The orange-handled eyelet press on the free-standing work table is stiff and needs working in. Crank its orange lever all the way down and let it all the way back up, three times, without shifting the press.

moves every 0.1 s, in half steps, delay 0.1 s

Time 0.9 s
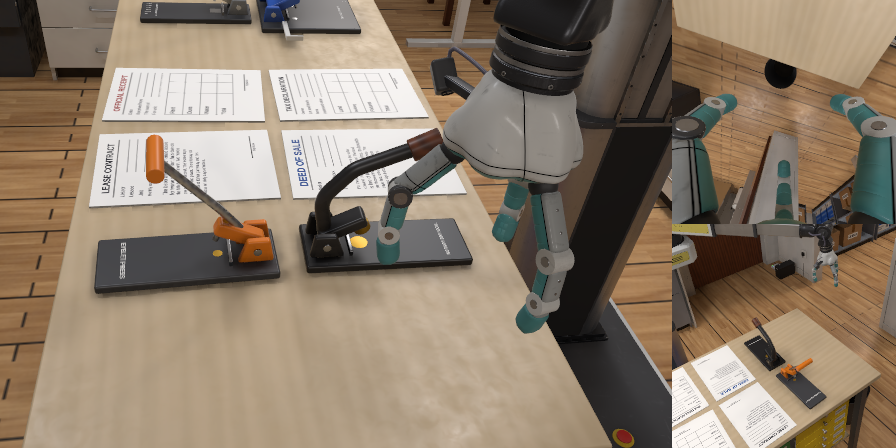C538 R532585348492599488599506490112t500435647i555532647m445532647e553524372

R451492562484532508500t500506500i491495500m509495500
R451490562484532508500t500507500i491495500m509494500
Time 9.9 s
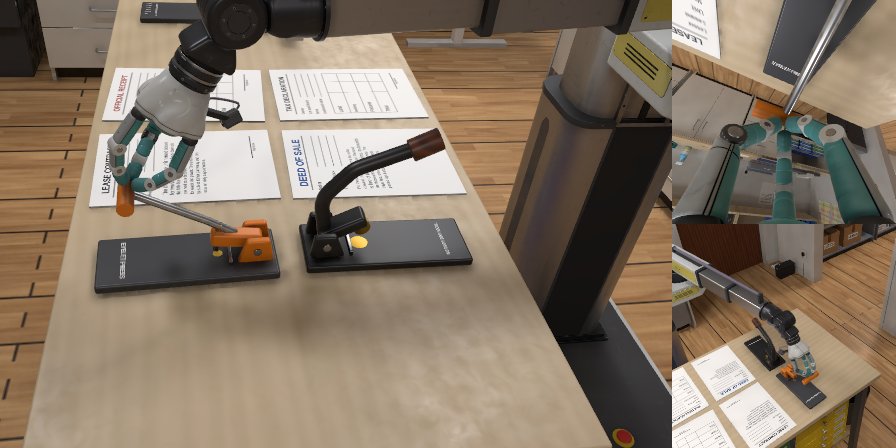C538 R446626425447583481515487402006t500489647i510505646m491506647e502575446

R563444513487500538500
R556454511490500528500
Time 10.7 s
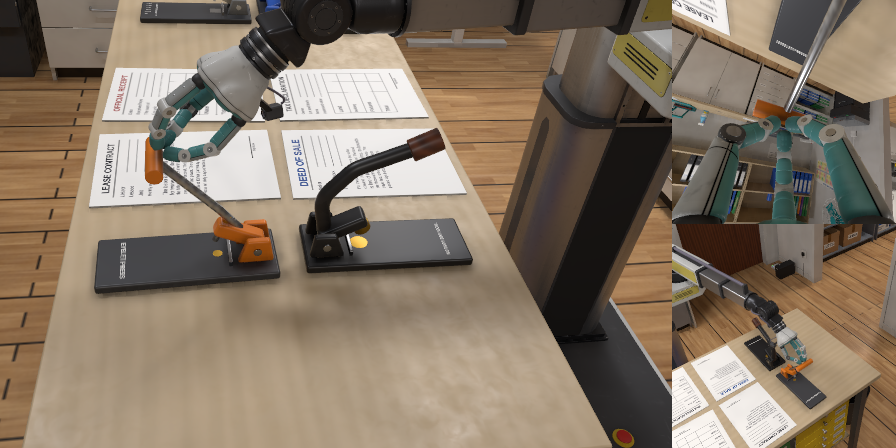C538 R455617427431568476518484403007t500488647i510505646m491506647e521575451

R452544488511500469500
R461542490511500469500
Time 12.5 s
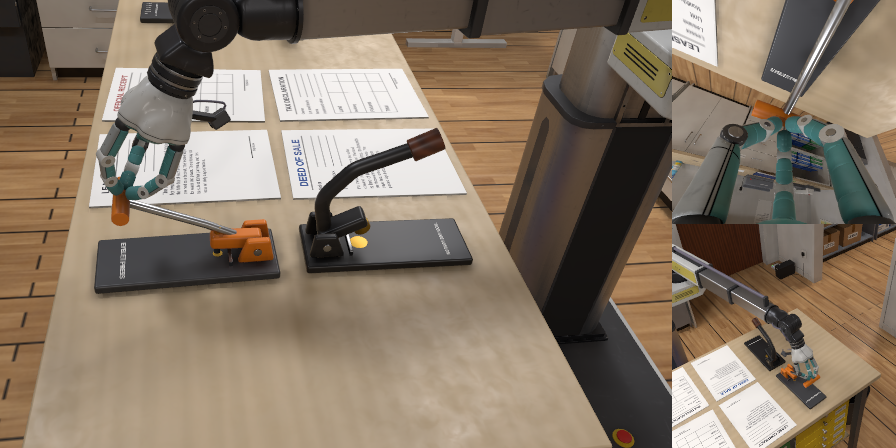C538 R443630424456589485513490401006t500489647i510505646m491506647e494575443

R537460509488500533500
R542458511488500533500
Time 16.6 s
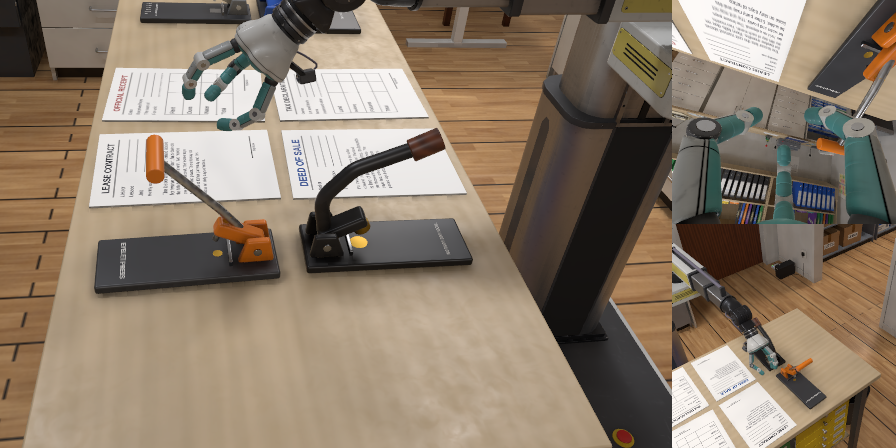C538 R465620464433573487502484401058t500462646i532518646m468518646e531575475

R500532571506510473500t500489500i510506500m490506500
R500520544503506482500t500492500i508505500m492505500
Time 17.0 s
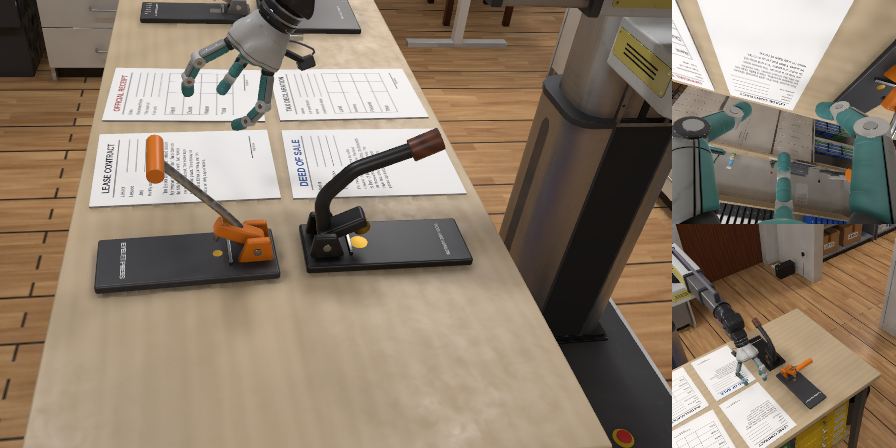C538 R465626477445583492495487401083t500450646i543525646m457525647e524575485

hold
hold
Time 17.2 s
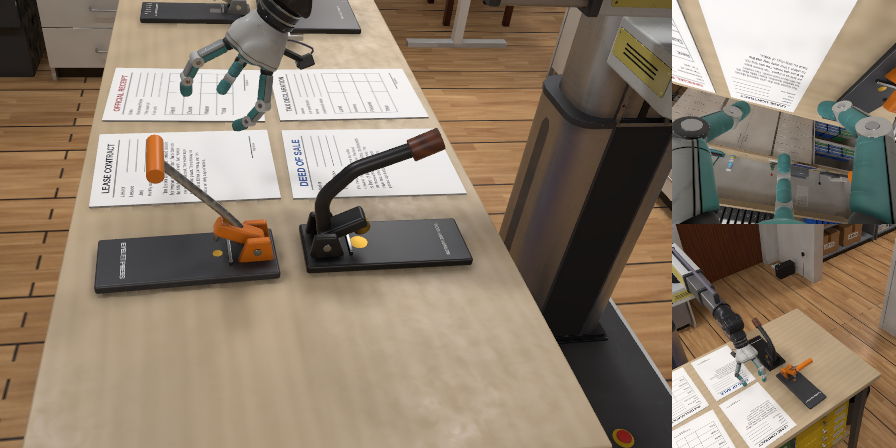C538 R465627477446584492495487401086t500449646i544525646m456525646e523575486

hold
hold
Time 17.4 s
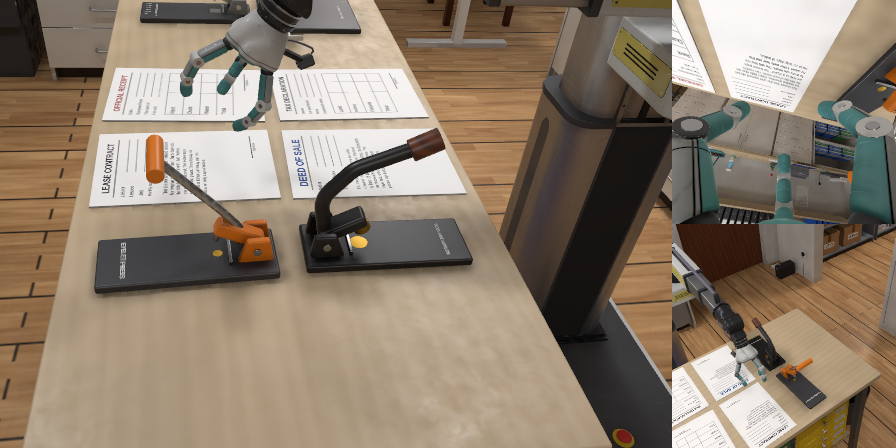C538 R465627477446584492495487401086t500449646i544525646m456526646e523575486

hold
hold
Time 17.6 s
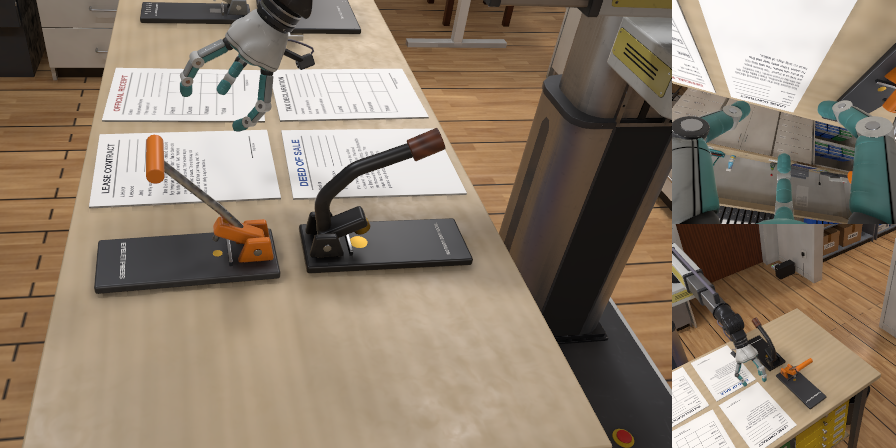C538 R465627477446584492495487401086t500449646i544525646m456526646e523575485

hold
hold
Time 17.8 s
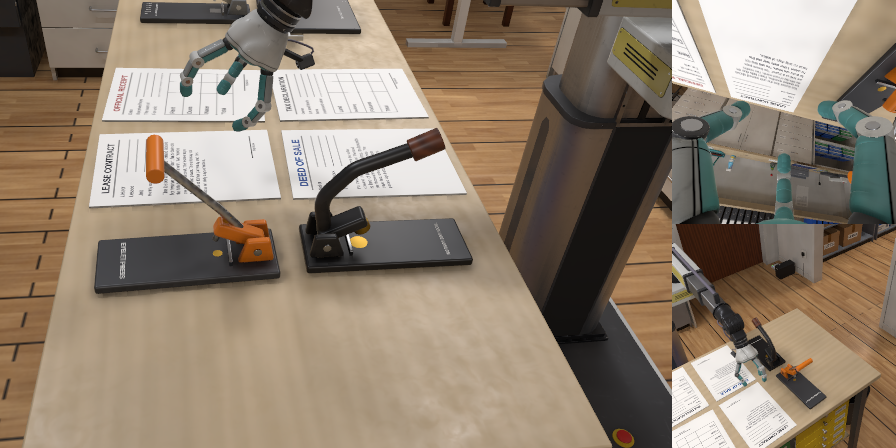C538 R465627477446584492495487401086t500449646i544525646m456526646e523575485

hold
hold
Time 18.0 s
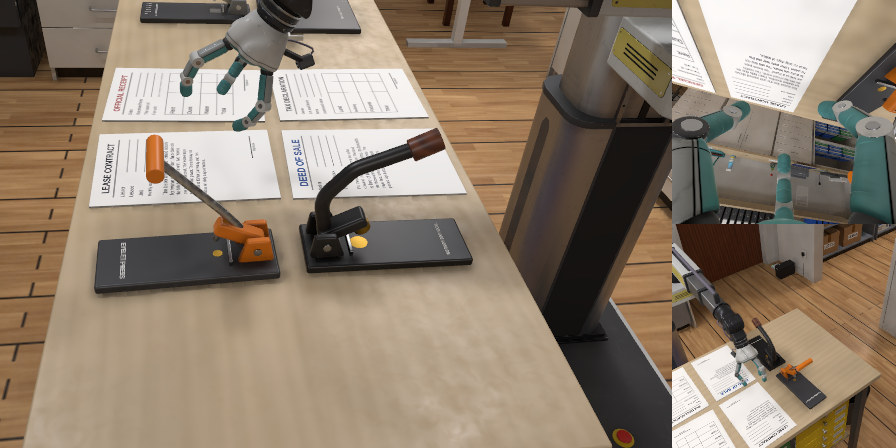C538 R465627477446584492495487401086t500449646i544525646m456526646e523575485

done
